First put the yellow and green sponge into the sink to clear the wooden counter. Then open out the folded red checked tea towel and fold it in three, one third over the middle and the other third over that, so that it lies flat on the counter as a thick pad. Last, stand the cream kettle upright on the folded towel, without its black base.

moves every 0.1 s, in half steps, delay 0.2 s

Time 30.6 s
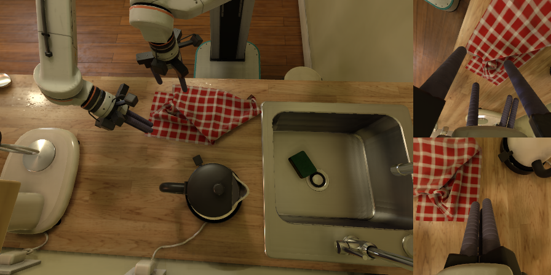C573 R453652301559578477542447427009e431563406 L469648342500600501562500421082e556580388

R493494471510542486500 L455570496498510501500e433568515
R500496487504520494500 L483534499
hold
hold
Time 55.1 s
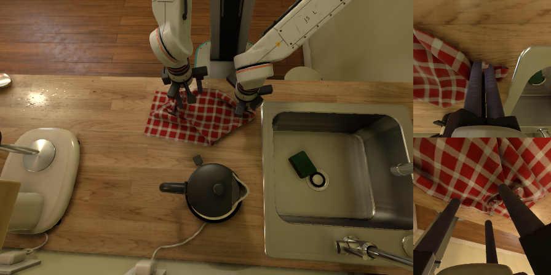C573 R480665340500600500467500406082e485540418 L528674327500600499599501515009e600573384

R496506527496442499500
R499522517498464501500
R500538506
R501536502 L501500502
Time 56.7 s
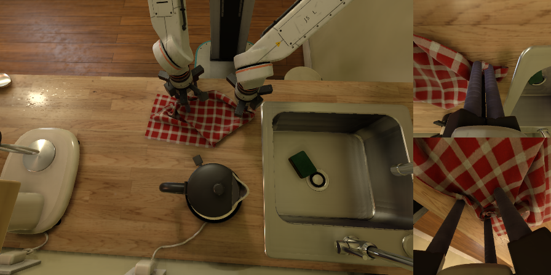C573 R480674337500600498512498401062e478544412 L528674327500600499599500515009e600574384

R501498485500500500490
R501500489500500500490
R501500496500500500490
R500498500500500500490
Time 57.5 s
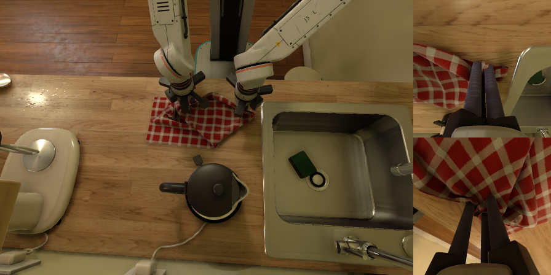C573 R480674333500600499512499401025e478547410 L528674327500600499599501515009e600573384

R499500503500500500492
R499500503500500500493
R501500504500500500495
R501500504500500500495
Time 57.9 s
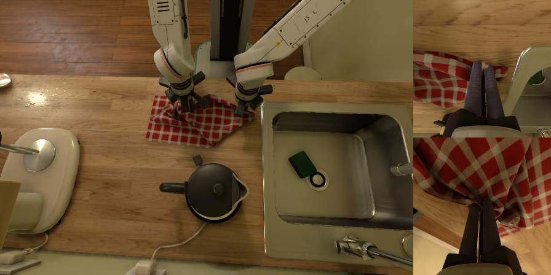C573 R480673333500600498512498401010e478547410 L528674327500600499599501515009e600573384

R499500503502500499495
R499500503
hold
hold
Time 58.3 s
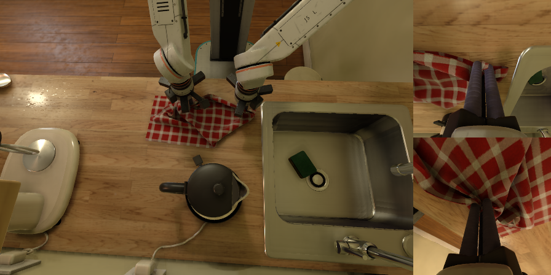C573 R480673333500600499512499401010e478547410 L528674327500600499599501515009e600573384

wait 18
R501486502 L501484502e503506497
R501468502499500498500 L501466502501500502500
R503450501498500492500 L501448502499500509500
R502440499493496485500 L502436506494496514500
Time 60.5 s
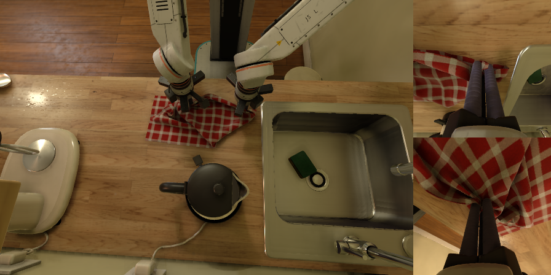C573 R480670332501600499512499401009e477545411 L528671327499600499599501515009e602573385

R504428492486490475500 L503426510489490525500e567478527
R506422486481482468500 L502422514488482535500e589484534
R509422476476476466500 L504422520490476541500e598490542
R510428472473472467500e390502525 L505426522493472542500e596498545
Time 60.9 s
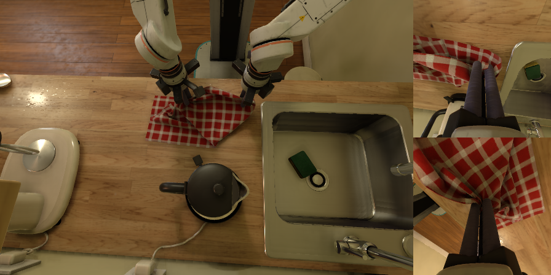C573 R481655330518598490519487403009e462538419 L528655329481598491595520522009e616567392

R512428467465468469500 L502428525498470547500
R517426461459466469500 L501426529501466550500
R521422460452464474500 L498424534506462553500
R526420456445462480500 L495420537513462555500e578522553
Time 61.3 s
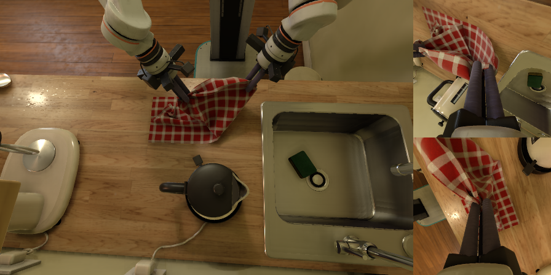C573 R485639323545586474534457417009e437540426 L529639334452585479575552542009e638566404

R533418452442462489500 L491418538521462552500e563520545
R537418450441464500500 L489418537529462545500e542506539
R542418455443464512500 L484418535535464537500e519486532
R546418460448466521500 L479420534540466527500e498470526
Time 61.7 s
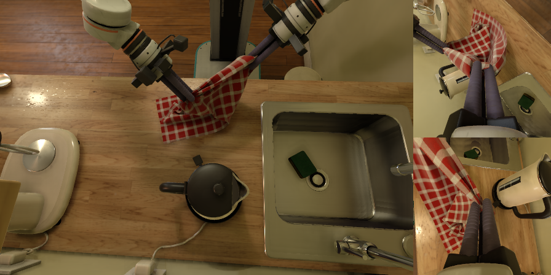C573 R491621312561566457549425455009e421548428 L527621342430566472534565568009e652567416

R548418466454470527500 L476420531542466520500e483458520
R551418469459472530500 L474420525541468516500
R551418475462474531500 L475418521538472515500
R548420480466476530500 L475420514536474514500
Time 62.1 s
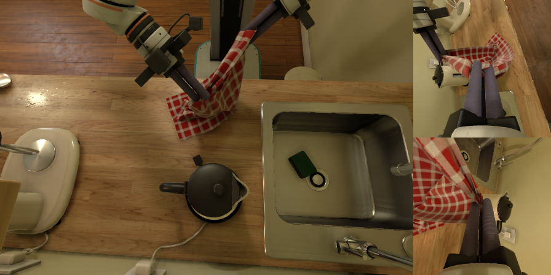C573 R502603303561562450570429497009e426546425 L522603348426562473503543590009e649558422

R546418485471478526500 L476420510533476512500
R541420489474482523500 L480420509528480510500e471468507
R533420491478486517500 L487420504521484508500e475476506
R525418494485490513500 L492418502514488506500e477478505
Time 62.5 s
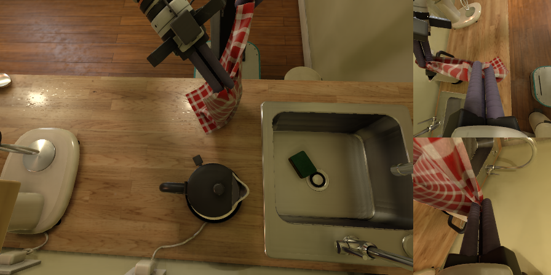C573 R512586299557562445581448525009e436541424 L517586350425562475482518597009e643548426

R518418496492494507500 L497418503509494503500e478480505
R512418498 L501420502e480482502
R504424501498500501500 L503424501e484486501
R503432501 L501430502e484488501
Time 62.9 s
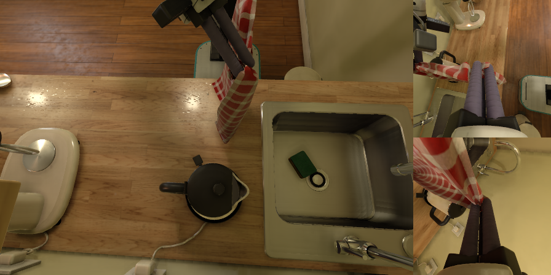C573 R517568298556561444583455533009e442539424 L516568350425562476476509597009e638543428

R501442502 L501442502e483490499
R501454502 L501454502e487492498
R500470500 L499470503e491496497
R500486500 L499486504e494500496
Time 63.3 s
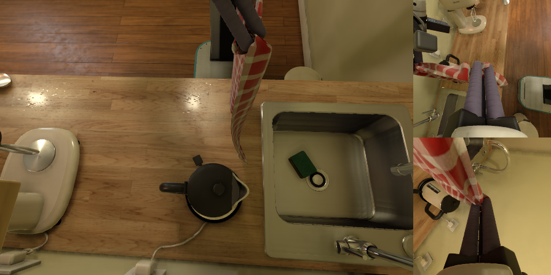C573 R517555298556561444583455533009e447538424 L517555349425562475476509597009e635541429

hold
R499498503
hold
hold
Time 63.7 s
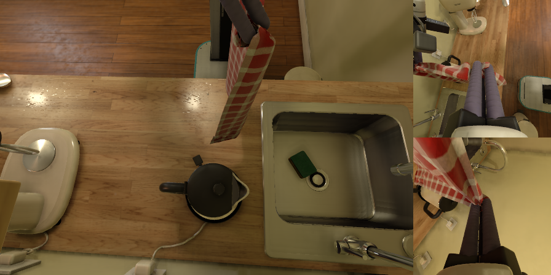C573 R517553298556561444583455533009e448538423 L517553349425562475476509597009e635540429

hold
hold
hold
hold
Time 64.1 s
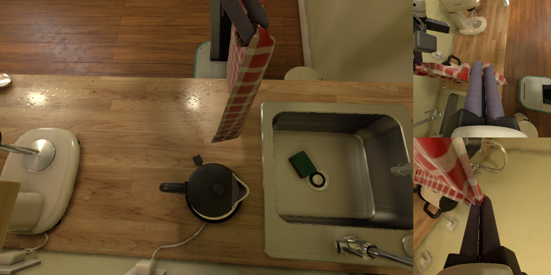C573 R517553298556561444583455533009e447538423 L517553349425562475476509597009e635540429

hold
hold
hold
hold
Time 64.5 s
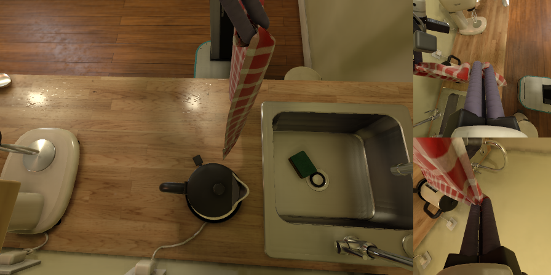C573 R517553298556561444583455533009e447538423 L517553349425562475476509597009e635540429

hold
hold
hold
hold
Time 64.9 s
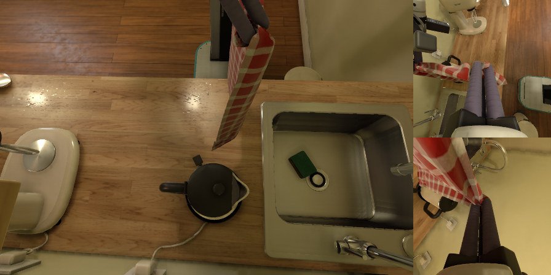C573 R517553298556561444583455533009e447538423 L517553349425562475476509597009e635540429

hold
hold
hold
hold
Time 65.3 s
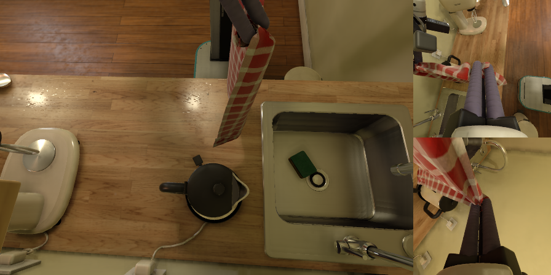C573 R517553298556561444583455533009e447538423 L517553349425562475476509597009e635540429

hold
hold
hold
hold
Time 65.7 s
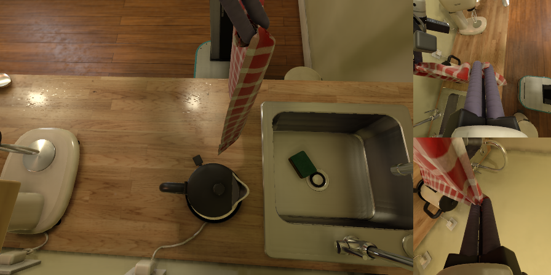C573 R517553298556561444583455533009e447538423 L517553349425562475476509597009e635540429

hold
hold
hold
R489522499501500502500 L488522502
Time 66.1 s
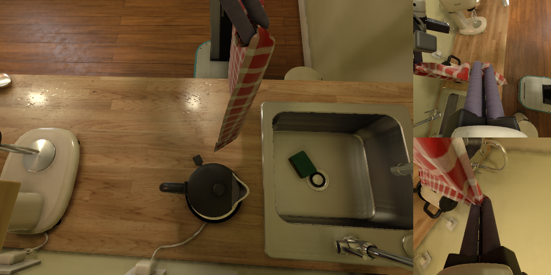C573 R517553298556561444583455533009e447538423 L517553349425562475476509597009e635540429

R476548497501500504500 L477548499
R460568494503500503500 L461568496502500499500
R448578496503502503500 L449578498e481506468
R445584499504502505500 L442584502502500499500e476508464
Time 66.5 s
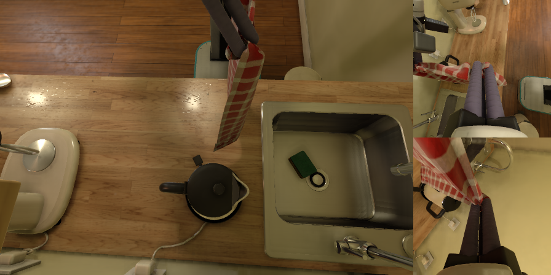C573 R513563297554563445584456533009e444539423 L512563349425562476476509597009e633541427

R444582501504500507500 L441582504503502501500
R444580501504500505500 L441580506503502501500e457496472
R443580499502502506500 L443580506e448488477
R441580500502502506500 L441580506502500499500e448496468
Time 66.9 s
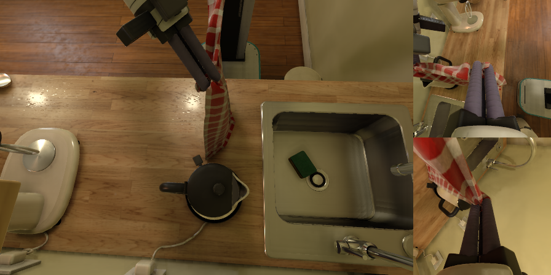C573 R500582296552567446586459531009e435543424 L499581348425563478477507597009e626541421

R440578503504500507500 L439578505e441500467
R439578501504500507500 L437578506502502499500e435500468
R439578501504502505500 L439578505e436506464
R440576503504502505500 L437578506e438514457
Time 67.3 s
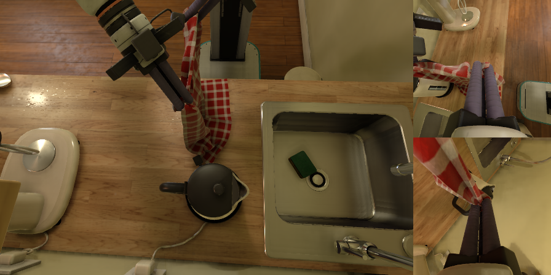C573 R486600296548571448588462529009e427547423 L486599348426564479477505597009e614539415

R440576503504500507500 L437578508502500499500e435520456
R440576503504500505500 L437574508503502501500
R437574501503500503500 L435574506503502501500
R437574501505500503500 L435574506503502501500
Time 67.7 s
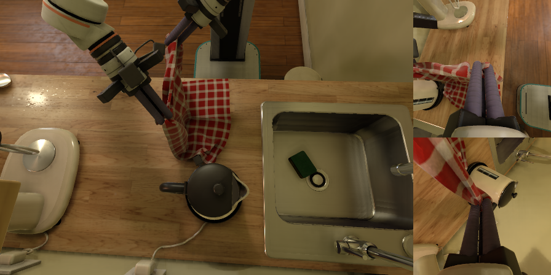C573 R472618296545574450589464528009e420553422 L471617349426564481478504598009e600543406

R438572503507500502500 L434572509503502501500
R438572503505498503500 L433570507503502501500
R435570502505498503500 L433570507503502501500
R434570502506500500500 L431570508503502503500
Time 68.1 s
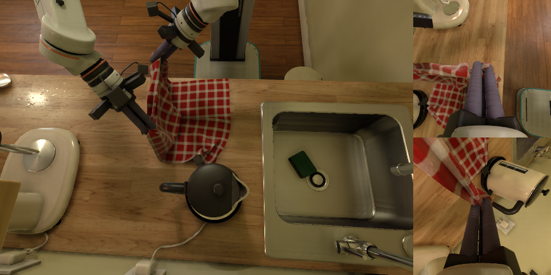C573 R458635296545577454589464527009e413562420 L456634349425565484480501598009e585550398

R434568502506500500500 L429568508505502503500
R432568503505500503500e478556484 L427566509
R430564504505498503500 L425564509503502501500
R426562505507498502500 L423560510503502501500
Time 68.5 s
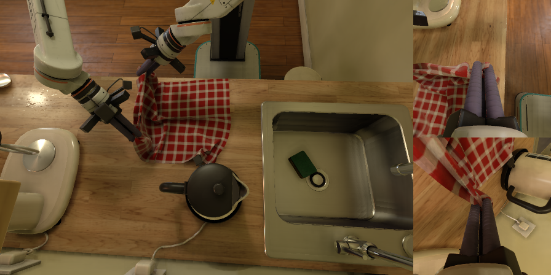C573 R442651296545579458589463526009e407573418 L440649350425565487481498598009e569562392

R426560505 L421558509503502501500e427578488
R423554504504500501500 L418552507503502503500e424582493
R422548504507500502500 L417544510503500503500e425580501
R434532504505500503500 L430528510503500501500
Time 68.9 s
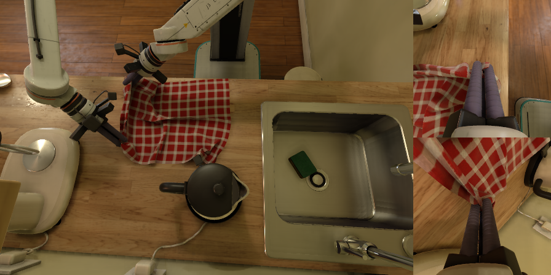C573 R424665296545581462589463525009e404584415 L422663351424564490483495598009e553577390

R453516505503500501500 L448514508
R478502503 L475502506
L494496506
hold
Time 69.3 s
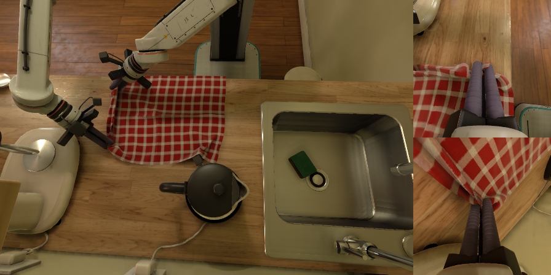C573 R413671297545582465589462525009e404590413 L410668351424565491483493598009e543586392

hold
hold
R508480499500502500500 L509482503501500496500e499500498
R516464499502504499500 L520466502499500490500e502478506
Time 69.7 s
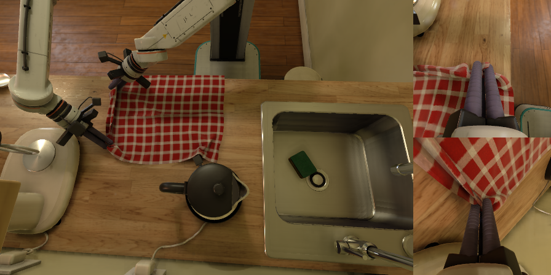C573 R413671297544583465589463524009e404590413 L410667352424564491483493598009e542586392

R527454500504504499500 L534458500498500486500e504462511
R536454501504506499500 L544462500500500485500e506458513
R546462498504506499500 L552472498499498484500e510460511
R551474496504506499500 L556482499499498484500
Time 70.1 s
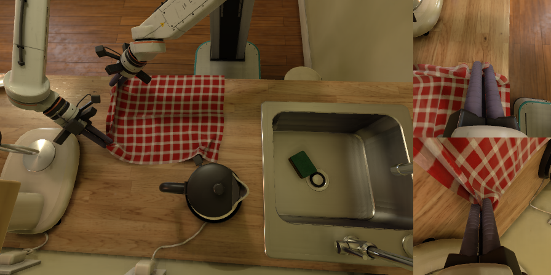C573 R418663296544583465590461520009e405585414 L416660351430571490482496598009e545577394

R553488495504506499500 L558494496499498484500
R555496495504506499500 L559504496501500483500
R553510495504506499500 L556514499501500483500
R549520497502506499500 L554522497498498482500
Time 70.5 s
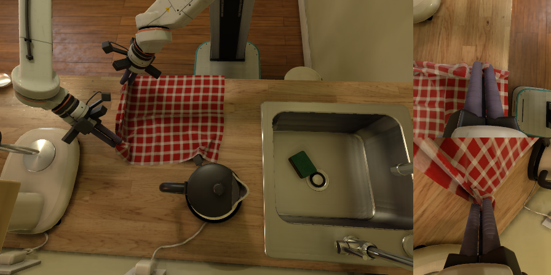C573 R429660295543584466590460515009e409580412 L429659350440579489480499598009e549568397

R541532497502506499500 L548532499498498482500
R533536498504506499500 L540538500499498484500e492512496
R525534500 L528538502498500486500e494522489
R518528498502504499526 L519532500499500490526e494524489
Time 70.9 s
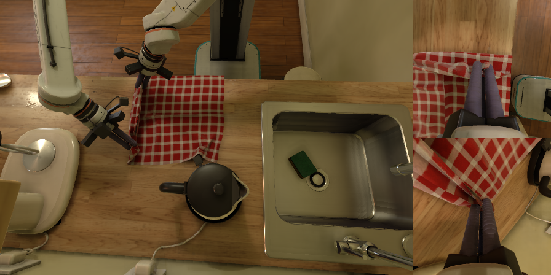C573 R438667294542584467591459509009e413580409 L439666349450586487479502598009e549565398

R516512497 L516514505500498494500e500512494
R519498494500500500540 L520498508499498498540
R525490494500500500538 L528490508498500501525
R530492495501500502522 L533490506500500500506
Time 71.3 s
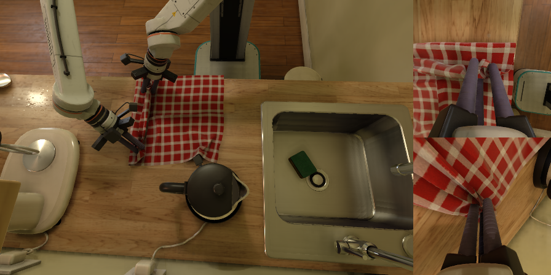C573 R442670292542584467590458508033e415581407 L443670350455588487479504598049e549566398

R532496494 L531488505e515486501
R529488493500500500500 L528482503e511480509
R522458495 L522456503e511470515
R515432501500498500493 L523434505499502498505
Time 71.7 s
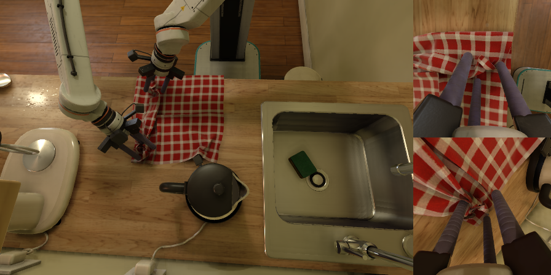C573 R448668290541585467591459507055e418580405 L449668350455588486478504598055e553561399

R501440510503490510500 L544436507499512490500
R488468516506482519486 L570454509501522483504
R482484516509478522500 L583468503501526479500
R478490517512476524493 L586476500501526477504e532486502
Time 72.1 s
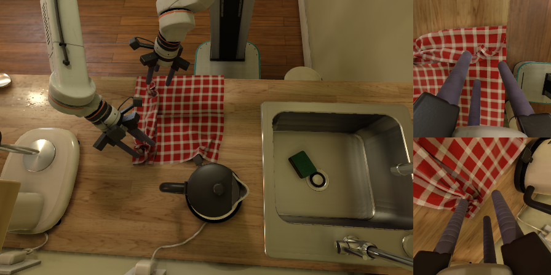C573 R448657292538588472593465513041e422574405 L459655352460591490487506599064e561552402

R475492519510476524500 L588482499501526477500
R472492524509478522493 L589484501499526477504
R474494523509478522500 L592486498499526477500
R473498521510476524493 L594492497501526477504
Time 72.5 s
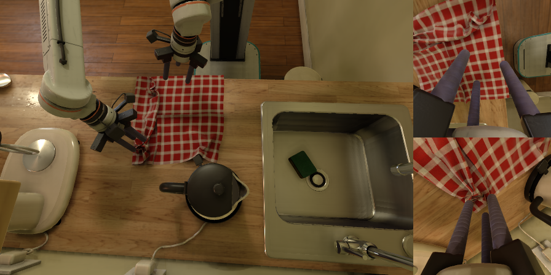C573 R442656295526595485594479528027e427574402 L478651351474596496508507599072e570548404

R473504519510476524500 L595494495501526477500e534502489
R475506521509478522492 L592494493501526477504
R475506521509478522500 L592496491501526477500
R475504521509480522500 L586496493500526479500
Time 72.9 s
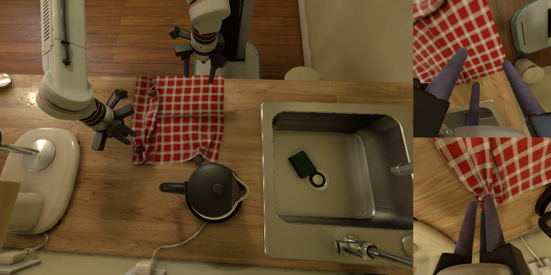C573 R435657299510599495590493544012e431574400 L498649350490599499529504596080e578546404

R483502514507488515500 L556498497500516487500e515504493
Le503510491
hold
hold
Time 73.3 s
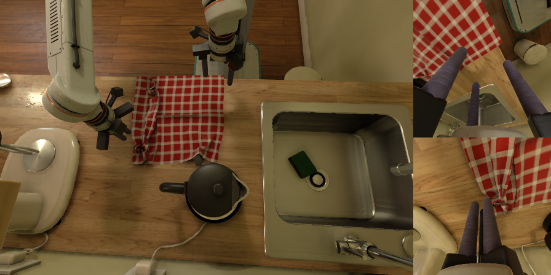C573 R432658302500600500585500552012e433574399 L510649349499600500540500591080e582545404

hold
hold
R506496504 L507500502
R508496504 L507500502
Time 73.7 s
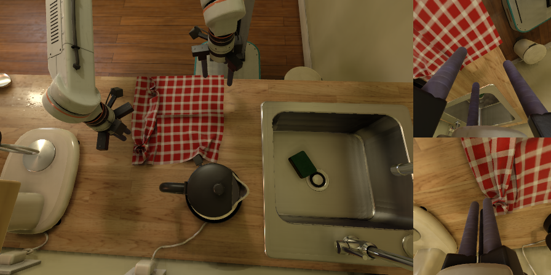C573 R432658302500600500585500552012e434574399 L509649349500600500540500592080e581545404

hold
hold
hold
R521518525497494499504e484494509
R537538543497490497500e473484521
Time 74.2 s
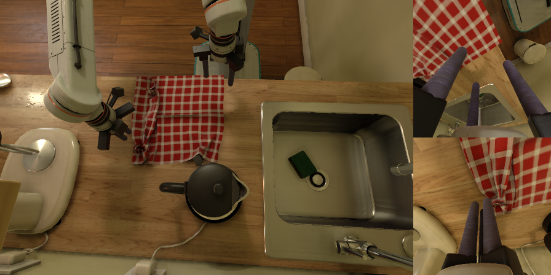C573 R432658302500600500585500552012e434573399 L510649349500600500540500592080e582545404

R533552538496488495500
R522560522498490494500
R510548511
R504528505500498500500
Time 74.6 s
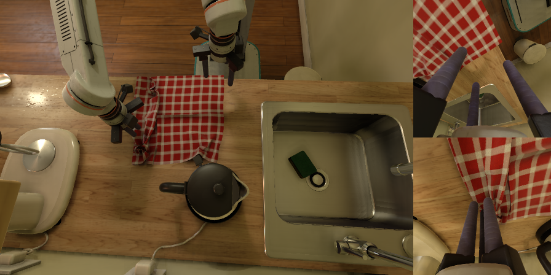C573 R438667308503600498581499558016e428572403 L510649349500600500540500592080e582545404

R503510501500498500497
R505504503500500500515
R509502501500500500513
R514500498499500498528
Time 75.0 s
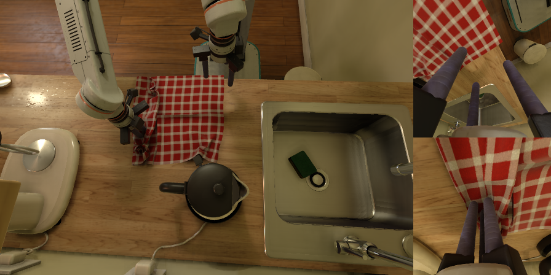C573 R439674309504600499580498560014e428573402 L510649349500600500540500592080e582545404

R515500495
R517500494500500500527
R518500496
R516500499501500502525
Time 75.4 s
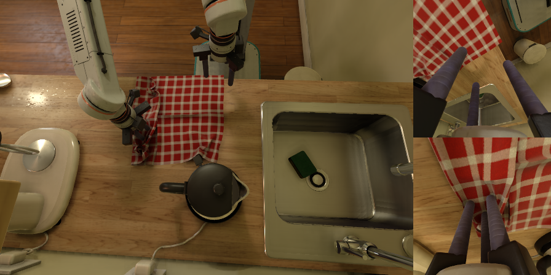C573 R441673308505600498580497560036e430574401 L510649349500600500540500592080e582545404

R516502497
R515502495500500500515
R518500496500500500500
R518502496501500502516 L503498501
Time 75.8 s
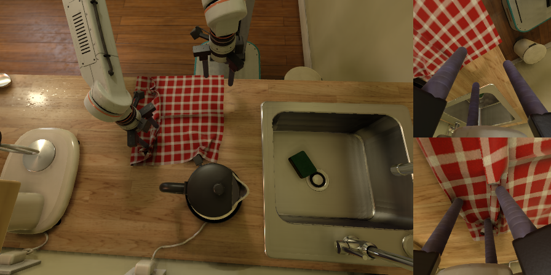C573 R445673306503600499580498560078e433574399 L510649349500600500540500592080e582545404

R520502496
R518500496500500500515
R518500496
R516500497
